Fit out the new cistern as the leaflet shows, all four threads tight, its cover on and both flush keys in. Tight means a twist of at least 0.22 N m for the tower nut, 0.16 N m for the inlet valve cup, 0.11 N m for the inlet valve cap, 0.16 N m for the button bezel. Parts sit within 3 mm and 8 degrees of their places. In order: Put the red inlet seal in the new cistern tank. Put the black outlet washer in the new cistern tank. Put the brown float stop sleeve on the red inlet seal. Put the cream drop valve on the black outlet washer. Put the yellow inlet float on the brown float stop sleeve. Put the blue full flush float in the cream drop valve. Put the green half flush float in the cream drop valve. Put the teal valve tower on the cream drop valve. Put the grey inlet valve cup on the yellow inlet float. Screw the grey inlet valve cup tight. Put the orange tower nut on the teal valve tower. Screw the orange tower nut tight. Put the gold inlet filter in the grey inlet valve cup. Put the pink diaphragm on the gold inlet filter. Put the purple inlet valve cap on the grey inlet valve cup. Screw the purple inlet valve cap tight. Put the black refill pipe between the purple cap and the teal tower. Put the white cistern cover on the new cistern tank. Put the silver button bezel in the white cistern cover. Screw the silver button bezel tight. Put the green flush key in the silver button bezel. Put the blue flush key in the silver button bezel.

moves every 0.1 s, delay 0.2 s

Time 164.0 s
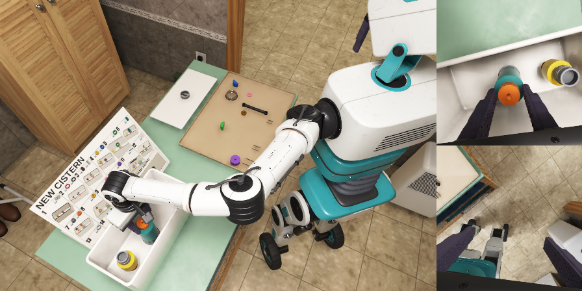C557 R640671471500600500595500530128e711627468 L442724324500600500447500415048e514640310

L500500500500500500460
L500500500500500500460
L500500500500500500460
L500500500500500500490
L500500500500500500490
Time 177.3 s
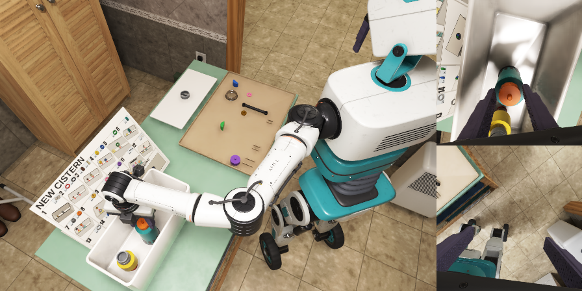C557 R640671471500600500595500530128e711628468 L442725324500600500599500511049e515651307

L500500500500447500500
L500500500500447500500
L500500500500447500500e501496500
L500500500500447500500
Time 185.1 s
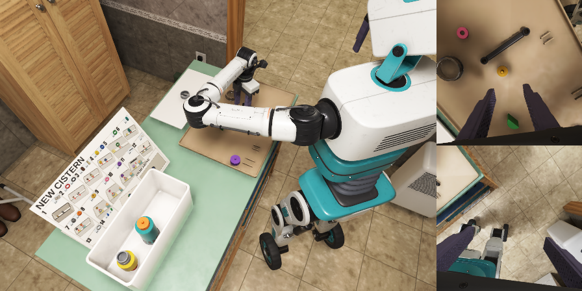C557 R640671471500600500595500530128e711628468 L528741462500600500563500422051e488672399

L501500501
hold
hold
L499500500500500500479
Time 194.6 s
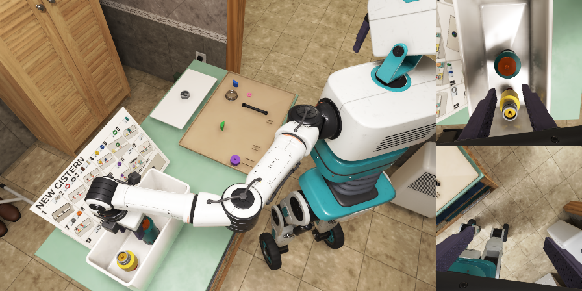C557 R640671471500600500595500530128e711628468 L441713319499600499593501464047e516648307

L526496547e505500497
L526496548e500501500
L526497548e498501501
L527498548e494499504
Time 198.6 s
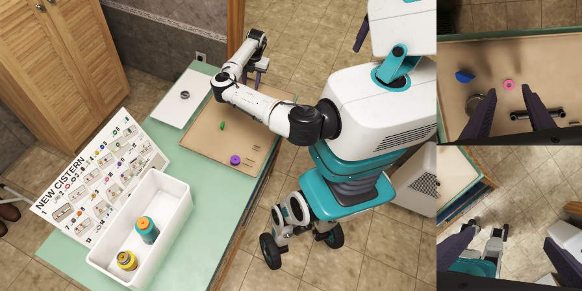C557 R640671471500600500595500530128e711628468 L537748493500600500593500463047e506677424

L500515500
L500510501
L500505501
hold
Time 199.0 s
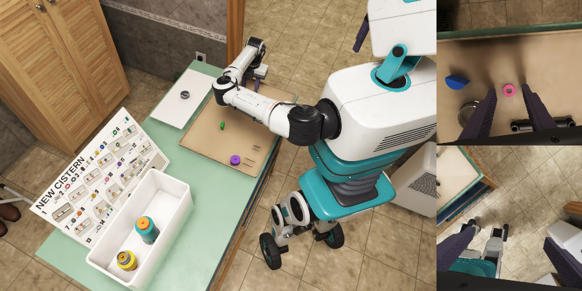C557 R640671471500600500595500530128e711628468 L536755493500600500593500462047e508680424

hold
L500500499
L500500499500500500460
L500500500500500500460
L500500500500500500460
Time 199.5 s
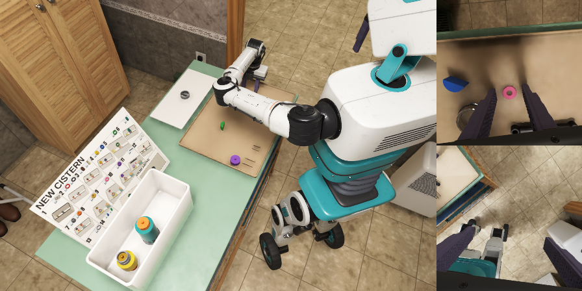C557 R640671471500600500595500530128e711628468 L537756493500600500593500462047e507680424

hold
L500500500500500500460
hold
L500498500
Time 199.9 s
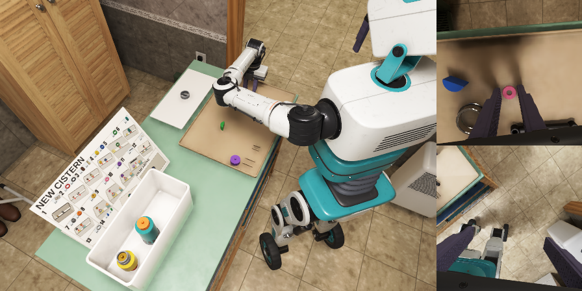C557 R640671471500600500595500530128e711628468 L537756493500600500593500462024e507680424

L498489497
L495479492
L489476479
L482478465
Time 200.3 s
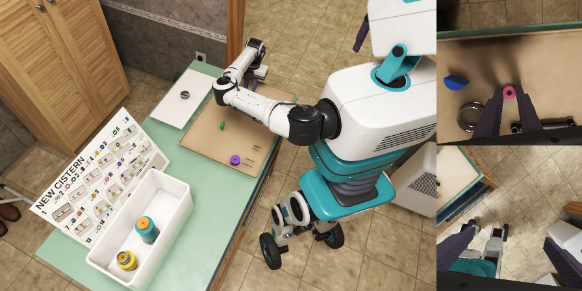C557 R640671471500600500595500530128e711628468 L536753492500600500593500462024e505678423

L479482458
L477485455
L477487454
L477487454
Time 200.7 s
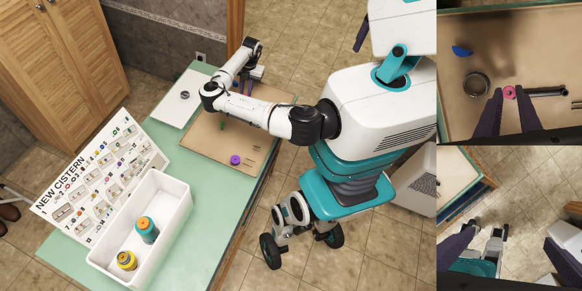C557 R640671471500600500595500530128e711628468 L528743477500600502593501462024e492674407

L476487454
L476487454
L477487454
L477487454
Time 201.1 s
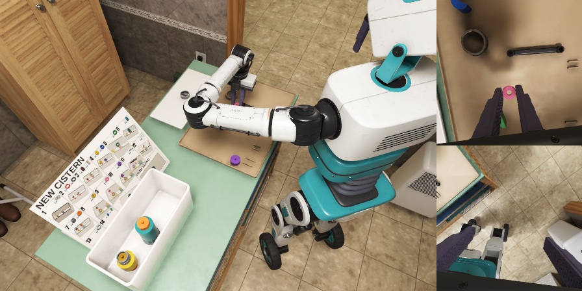C557 R640671471500600500595500530128e711628468 L517737457500600501593501462024e483669386

L476487455
L476487455499499499500
L477487455
L477486455
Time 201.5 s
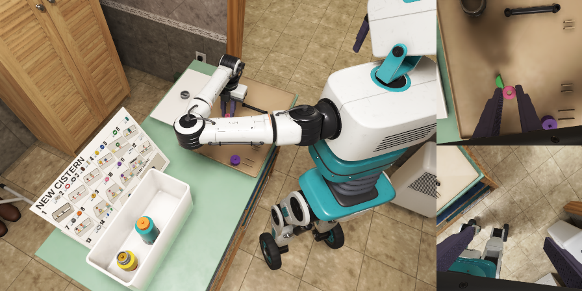C557 R640671471500600500595500530128e711628468 L506731434500600501593500463024e482662362

L476486455
L476487455
L477487455e523485452
L477487455e526489455
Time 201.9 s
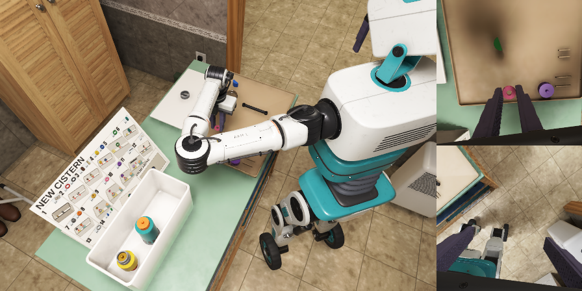C557 R640671471500600500595500530128e711628468 L495724413500600501593500463024e489652338

L477487455e528491459
L476487456
L476486456
L476486455
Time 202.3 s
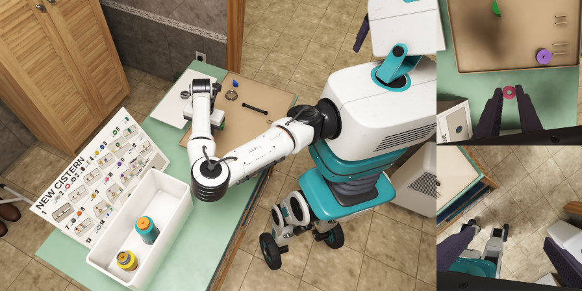C557 R640671471500600500595500530128e711628468 L486719396500600501593500463024e501648319

L476487455
L476487455e525498480
L476488455e521502484
L476491455
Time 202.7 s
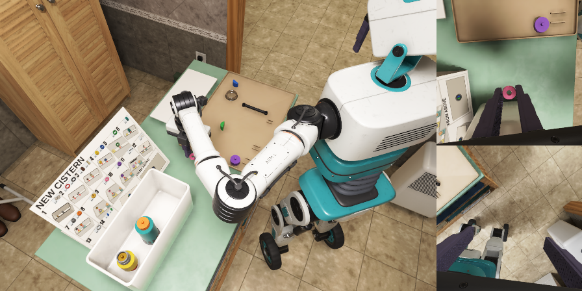C557 R640671471500600500595500530128e711628468 L474712373500600501593500463024e514645309

L476495454
L476499453500499501500
L475501453
L475502454e505502497
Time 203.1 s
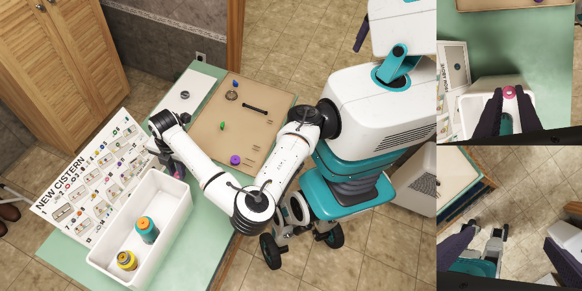C557 R640671471500600500595500530128e711628468 L465710355501600501593500463024e521646304

L475503454e501503499
L476503454e499503500
L476503454e495503502
L475503454e492504504
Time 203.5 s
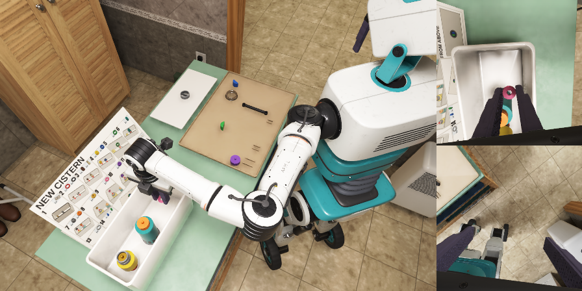C557 R640671471500600500595500530128e711628468 L454711334501600501593500464024e523647303

L475503454
L475503454
L474503454498500501500
L475502456
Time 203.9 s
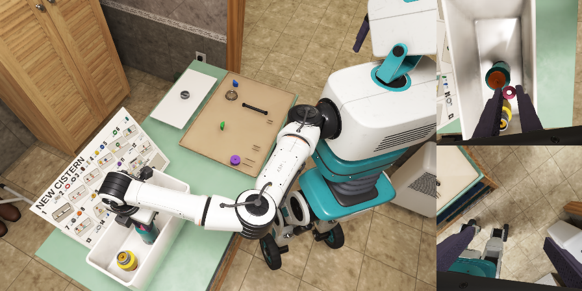C557 R640671471500600500595500530128e711628468 L444712313501600502593500464024e517648306

L479501464
L485501474
L491501487
hold
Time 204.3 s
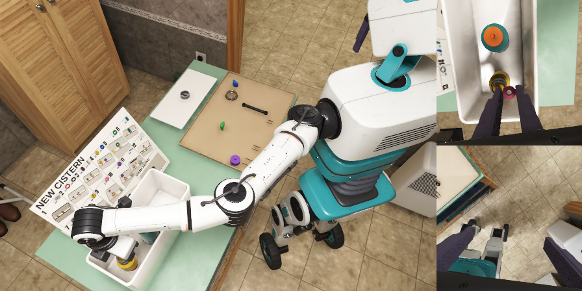C557 R640671471500600500595500530128e711628468 L434713294501600501593500464024e506650314

L499500500
hold
L499501502
L495505508
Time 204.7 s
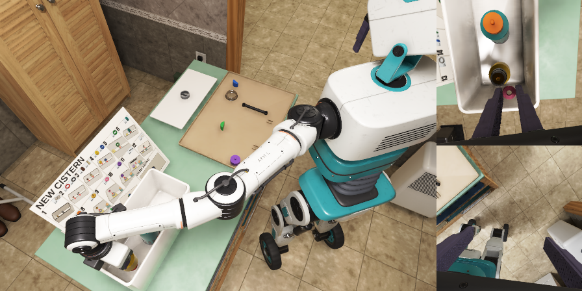C557 R640671471500600500595500530128e711628468 L434713293500600500593500464024e505650315

L492509514
L492514515
L494516512
L497514506
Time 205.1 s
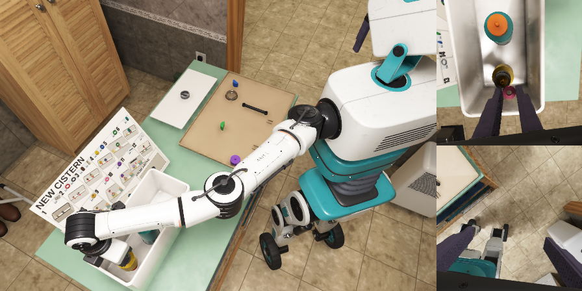C557 R640671471500600500595500530128e711628468 L431716297500600500593500464024e503651317

L499510502
L500507500
L500506500
L500504500
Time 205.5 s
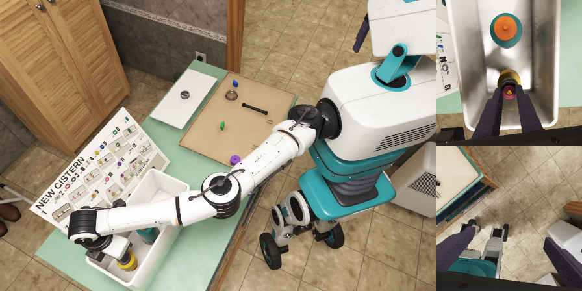C557 R640671471500600500595500530128e711628468 L430722300500600500593500464024e503654317

hold
hold
L500500500500500500527
hold
hold
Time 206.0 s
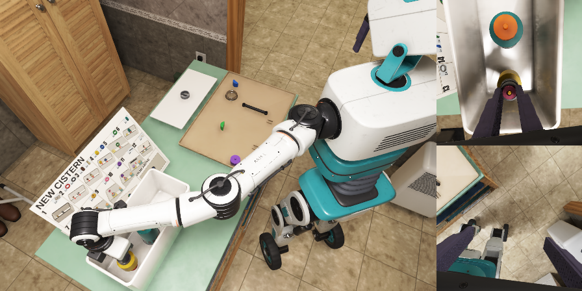C557 R640671471500600500595500530128e711628468 L430723300500600500593500464024e503654317

hold
hold
hold
L501498501
L505489506
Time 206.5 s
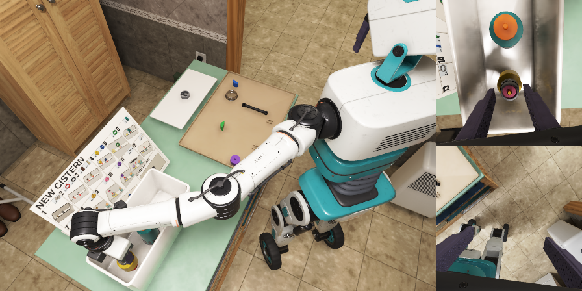C557 R640671471500600500595500530128e711628468 L430723300500600500593500464051e503654317

L510479514e516492486
L519478526500499500500
L527482536
L531486540
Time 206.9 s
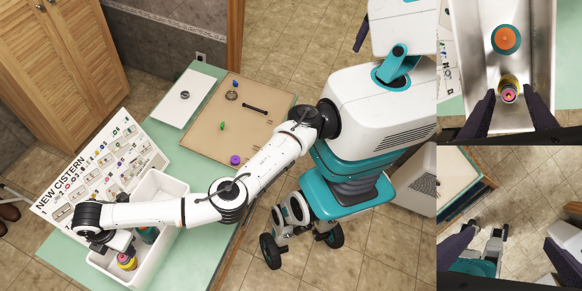C557 R640671471500600500595500530128e711628468 L435716306500600500593500464051e510651311

L531488542
L531491543501499499500e519497489
L532494544
L532498544
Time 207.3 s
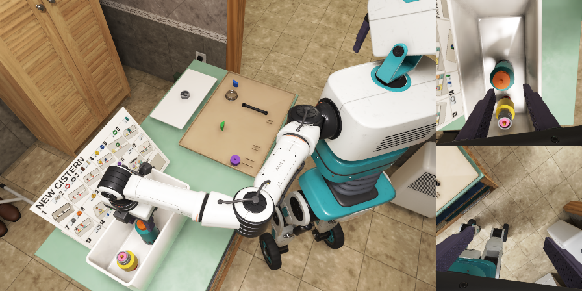C557 R640671471500600500595500530128e711627468 L448710324499600499594501465051e521647304

L532500544501499499500
L532500545e504500498
L532500544e501502499
L531501544502499499500e496502502
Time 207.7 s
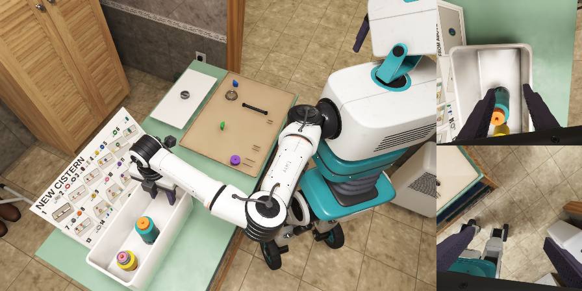C557 R640671471500600500595500530128e711628468 L462709344499600499594501466051e525646302

L532503544
L532507544
L531511543501499499500
L531514542
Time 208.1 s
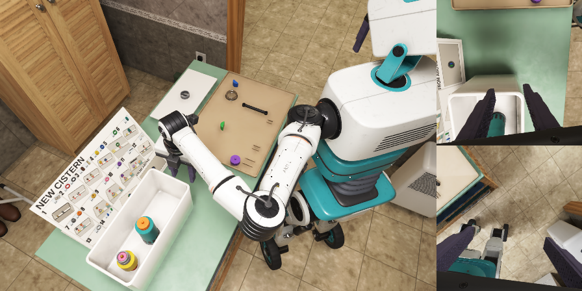C557 R640671471500600500595500530128e711628468 L476711363499600500594501467051e522645303

L531517540e478504514
L531518540500500499500e473506517
L531518541500499499500e468506524
L531518540
